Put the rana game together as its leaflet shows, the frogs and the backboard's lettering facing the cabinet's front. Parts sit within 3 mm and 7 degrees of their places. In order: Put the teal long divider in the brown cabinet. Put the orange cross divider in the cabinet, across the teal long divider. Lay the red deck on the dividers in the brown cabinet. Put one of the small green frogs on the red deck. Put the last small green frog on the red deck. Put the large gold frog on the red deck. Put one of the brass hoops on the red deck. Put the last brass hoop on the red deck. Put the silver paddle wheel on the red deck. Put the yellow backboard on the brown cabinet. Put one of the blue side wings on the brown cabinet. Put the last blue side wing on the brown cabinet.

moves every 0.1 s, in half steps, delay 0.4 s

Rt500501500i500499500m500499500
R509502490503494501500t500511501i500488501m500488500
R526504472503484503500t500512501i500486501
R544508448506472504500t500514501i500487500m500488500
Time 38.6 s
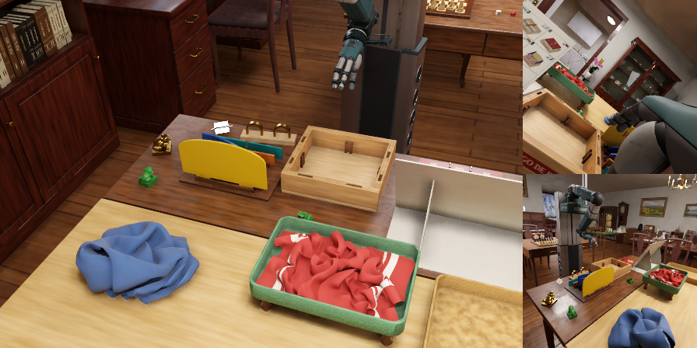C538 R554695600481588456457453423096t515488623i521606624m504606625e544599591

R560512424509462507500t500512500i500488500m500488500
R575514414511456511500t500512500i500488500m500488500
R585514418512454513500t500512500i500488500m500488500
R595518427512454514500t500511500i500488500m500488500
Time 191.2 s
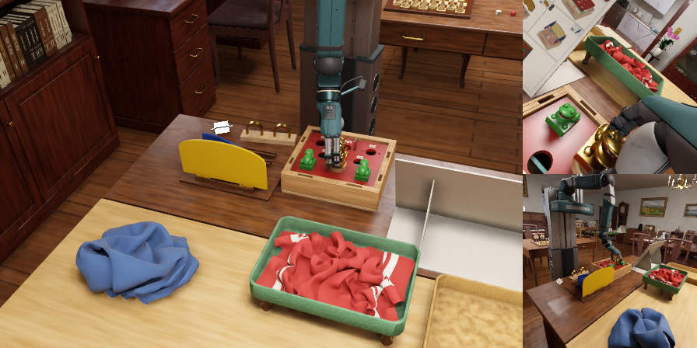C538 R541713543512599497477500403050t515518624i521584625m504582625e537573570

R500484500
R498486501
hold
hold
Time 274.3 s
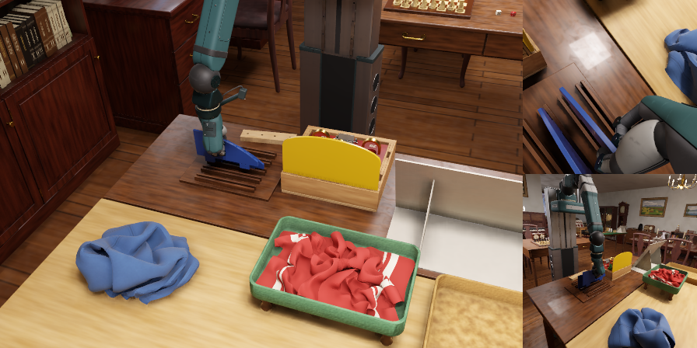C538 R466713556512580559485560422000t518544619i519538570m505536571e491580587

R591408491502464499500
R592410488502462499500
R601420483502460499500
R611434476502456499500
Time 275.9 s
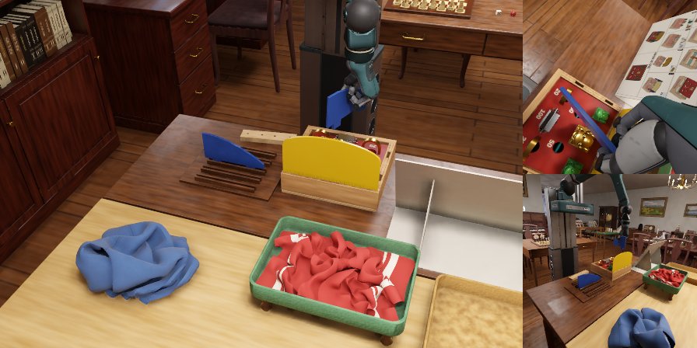C538 R548673540449580530568560458000t518544618i519538570m505536571e549538580

R513616501497492499500
R506606500
R504584500
R502558499
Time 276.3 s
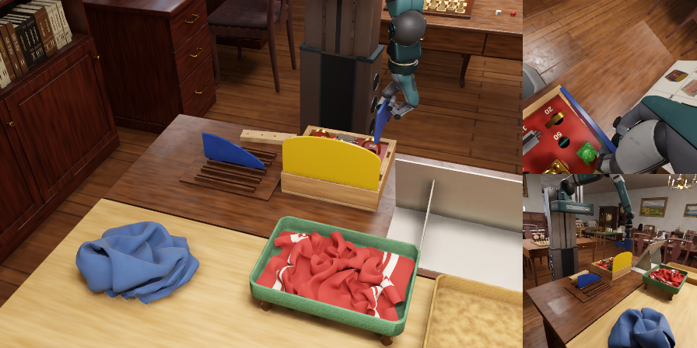C538 R568683537442580515577560480000t518544618i519538570m505536571e563549578

R500530500497498499500
hold
R500500500
R500500500500500500500
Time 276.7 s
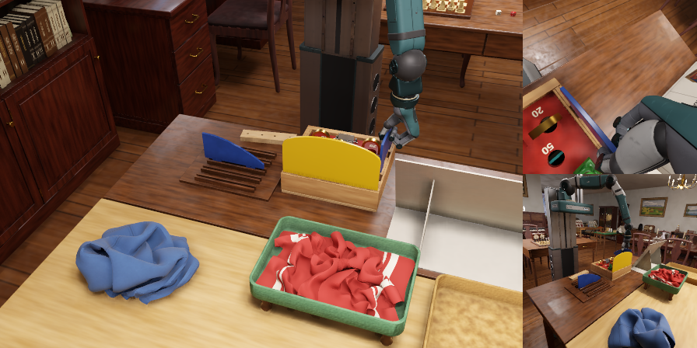C538 R571704537441580512578560482000t518544618i519538570m505536571e566567573

hold
hold
R499498503
R500500504
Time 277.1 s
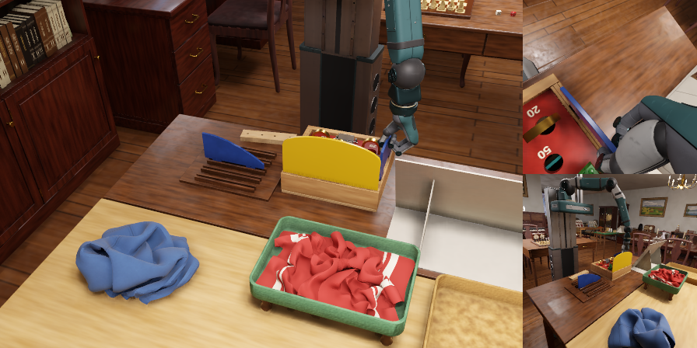C538 R571708537441580511578560482000t518544618i519538570m505536571e566571573

R499504503
R499508503
R498510501
R500512500
R500512500
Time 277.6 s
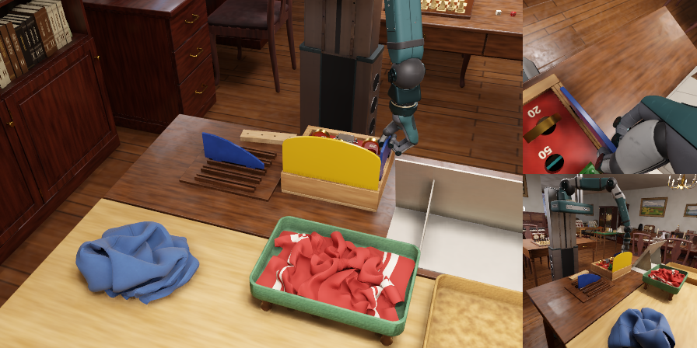C538 R571708537441580511578560482000t518544618i519538570m505536571e566571573

R501510502
R501510502
R501510502
R501512502
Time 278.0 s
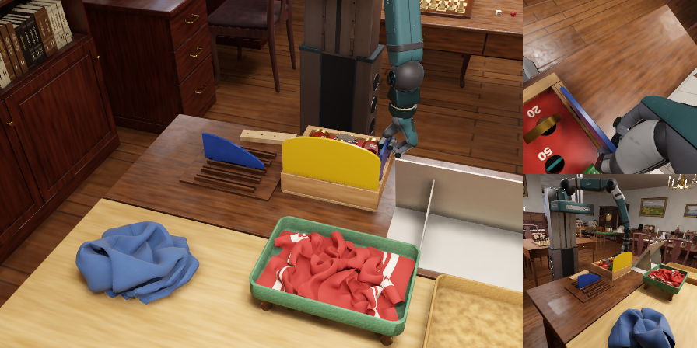C538 R571710537441580511578560482000t518544618i519538570m505536571e566572573

R501512502
hold
hold
R501502502
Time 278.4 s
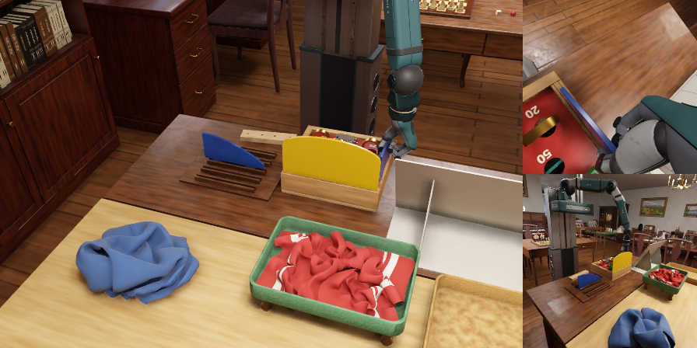C538 R571712538441580511578560482000t518544618i519538570m505536570e566575573

hold
Rt499500499m500500501
Rt501492500
Rt503490502
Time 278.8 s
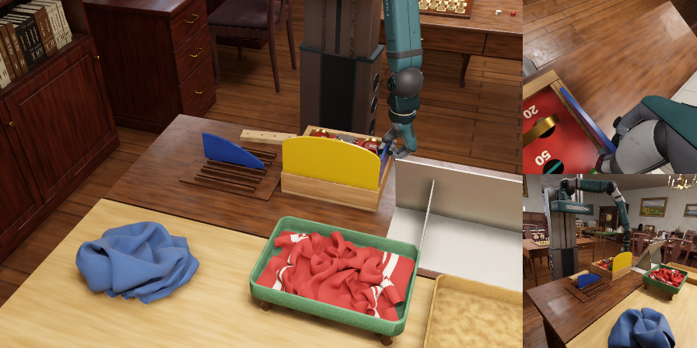C538 R571714538441580511578560482000t517544618i519538570m505536570e566576573

Rt504491502m500500499
R500500500500500500500t502490502i500501500m500500499
Rt499490502
Rt498493501
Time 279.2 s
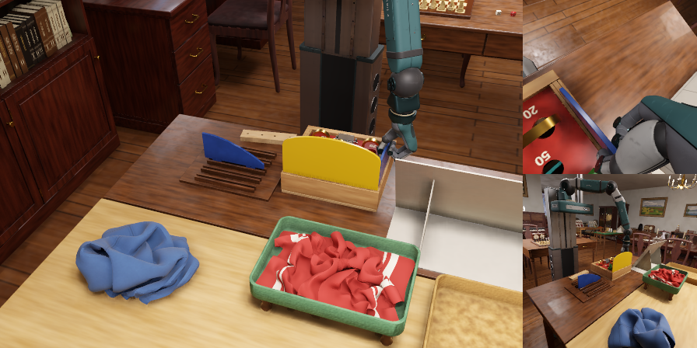C538 R571714538441580511578560483000t517541618i519537570m505536571e567576573

hold
Rt499499500
hold
hold
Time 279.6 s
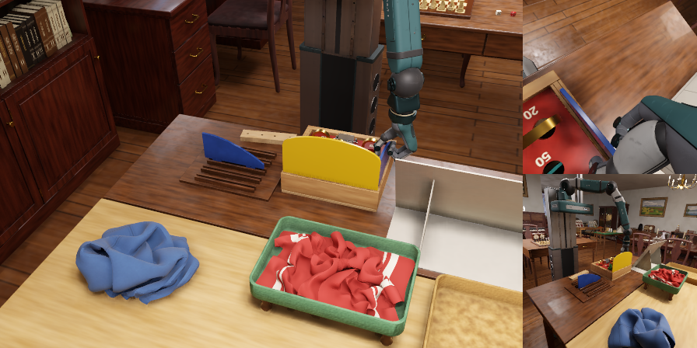C538 R571714538441580511578560483000t520528621i519538570m505536570e567576573

R502498499
R504494500
R504488500t500499500
R503480501t501499501
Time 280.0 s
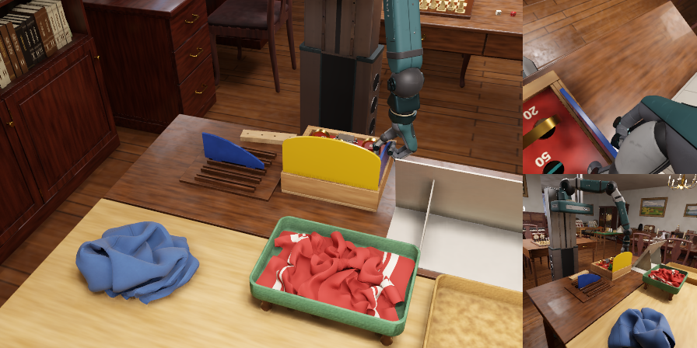C538 R571714538441580511578560483000t518525621i519538570m505536570e567576573

R500460500
R499444498t500499501
R497438499
R498446501t500499500
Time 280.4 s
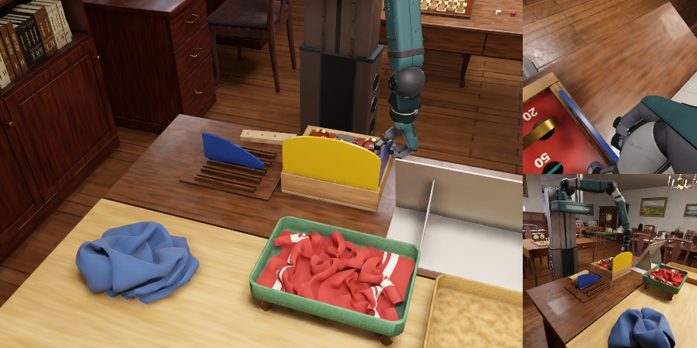C538 R572713538441580511578560483000t518525621i519538570m505536570e567575573

R499466503t500499500
hold
Rt500499501
R499500498
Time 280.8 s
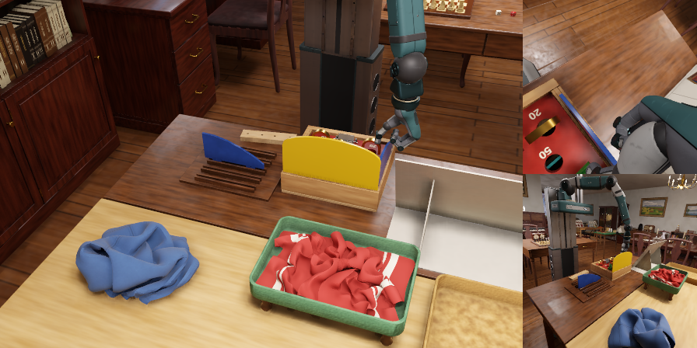C538 R572703538441580511578560482000t519523623i519538570m505536570e567566574

Rt498498501i501498500m501500500
Rt498500500
Rt498500500
Rt499500500
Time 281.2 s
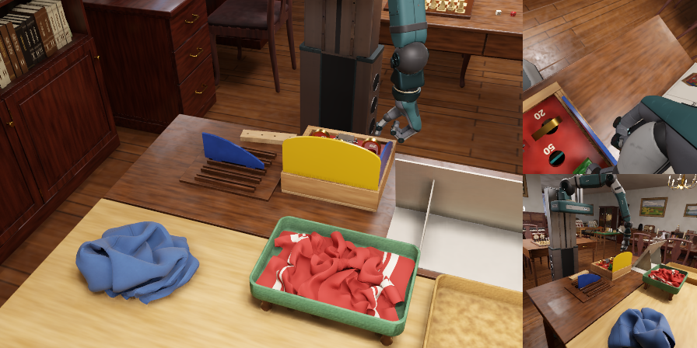C538 R572699538441580511578560483000t519522623i519538570m505536570e566562575

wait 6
R486480502500516500500t499499500
R468458502502538499500
R445448503502566499500
R429452505502588499500
